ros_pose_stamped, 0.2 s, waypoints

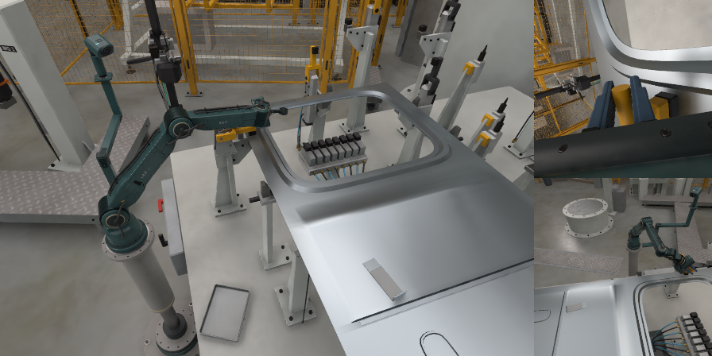R 578 281 525, 20 75 -63, 5 -65 -76, 19. Camera 278 -788 1237, 21 69 -69, 95 -30 -1
pose: {position: {x: 0.5785, y: 0.2808, z: 0.5251}, orientation: {x: -0.902, y: 0.019, z: -0.103, w: 0.418}}
gripper: {position: 0.0191}

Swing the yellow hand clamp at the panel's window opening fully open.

pose: {position: {x: 0.5703, y: 0.2811, z: 0.5500}, orientation: {x: -0.899, y: -0.023, z: -0.122, w: 0.419}}
gripper: {position: 0.0162}
